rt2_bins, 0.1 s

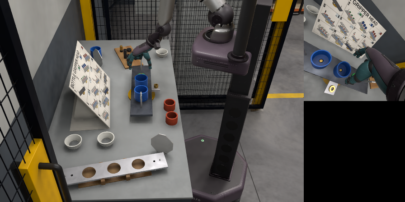R 414 119 185, 0 0 -100, 94 34 0, 87, tips 15 -4 125, 24 98 126, 7 98 125, -10 40 66, -21 39 60. Base. Camera -118 1324 1033, 28 -72 -63, -93 -36 0

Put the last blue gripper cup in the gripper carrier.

0 134 120 132 128 128 124 21 128 128 128 128 128 128 128 128 128 128 128 128 128 128 128 128 128 128
